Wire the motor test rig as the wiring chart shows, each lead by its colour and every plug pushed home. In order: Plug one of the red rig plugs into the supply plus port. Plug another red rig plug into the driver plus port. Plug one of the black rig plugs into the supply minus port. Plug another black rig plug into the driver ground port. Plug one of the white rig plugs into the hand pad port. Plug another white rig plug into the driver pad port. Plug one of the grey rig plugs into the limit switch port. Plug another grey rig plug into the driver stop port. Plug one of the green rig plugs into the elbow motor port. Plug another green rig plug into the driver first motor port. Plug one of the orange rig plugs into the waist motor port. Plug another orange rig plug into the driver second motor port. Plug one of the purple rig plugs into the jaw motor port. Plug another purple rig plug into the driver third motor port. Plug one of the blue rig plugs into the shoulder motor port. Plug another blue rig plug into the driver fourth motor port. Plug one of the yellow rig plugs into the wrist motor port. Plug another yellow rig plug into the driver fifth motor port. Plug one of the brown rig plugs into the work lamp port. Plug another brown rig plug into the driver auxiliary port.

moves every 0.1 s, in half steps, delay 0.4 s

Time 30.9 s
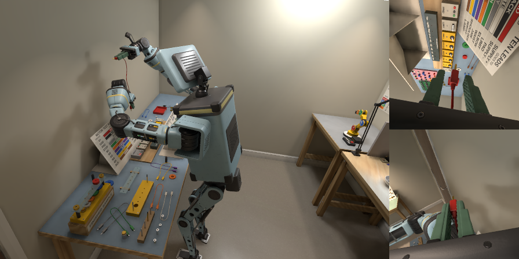C529 R392567564451525417415505552011e472607621 L402650582511584553403497526032e417630483

hold
hold
hold
hold
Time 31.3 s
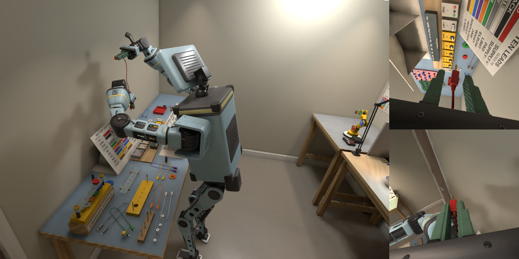C529 R392567564451525417415505552011e472607621 L402650582511584552404497526030e417630484

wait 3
R505518506503502500500 L510510502500504500500
R510540514504504498500 L524522507500508500500
R515568530505504496500e519550553 L542540513498514499500
R521590539508506496500e528562564 L557552516498520499500
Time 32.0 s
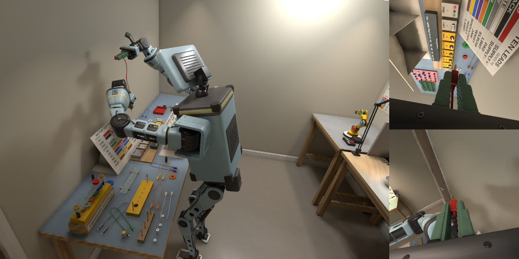C529 R392567564451525417415505552011e472607621 L402650582511584552404497526011e417630484

R525606544509506494500e536570567 L568562518498522499500
R528612544509506494500 L571566518500524497500
R528614544510506492500 L572566516500524497500
R528612544510506492500 L572564516498524499500
